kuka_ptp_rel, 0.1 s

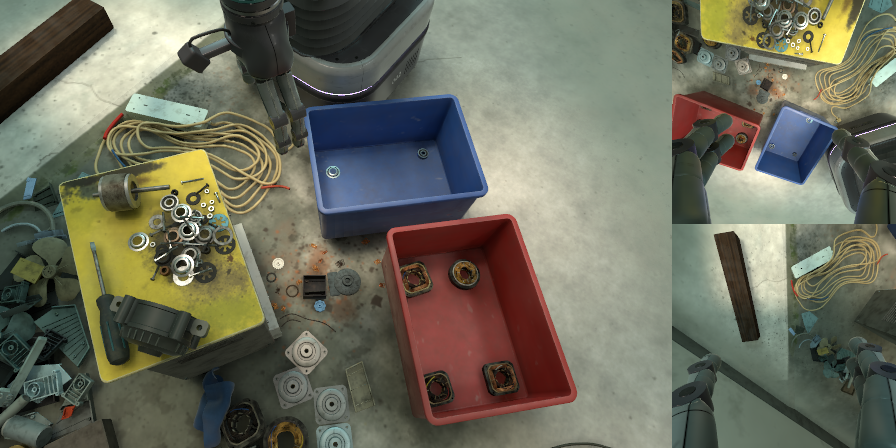R joints 81 58 -48 103 73 -103 -54, 692 -393 675, 0 0 -100, 0 100 0, 126, tips 0 -75 146, 12 74 147, -12 74 147. L joints 53 55 -33 123 61 -103 113, 597 323 595, -1 0 -100, -41 -91 1, 102, tips 0 59 146, 12 -60 147, -12 -60 147. Torso joints 28. Camera 850 593 1037, -36 -21 -91, -59 81 4

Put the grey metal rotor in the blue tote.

L: PTP_REL {A1 2.52, A2 -2.88, A3 -2.02, A4 -2.52, A5 -1.25, A6 -0.36, A7 -1.59}
L: GRIP(94.7)
L: SET_thumb({thumb_x 0.0, thumb_y 6.4, thumb_z -1.0})
L: SET_index({index_x 0.0, index_y -2.8, index_z -0.9})
L: SET_middle({middle_x 0.0, middle_y -2.8, middle_z -0.9})
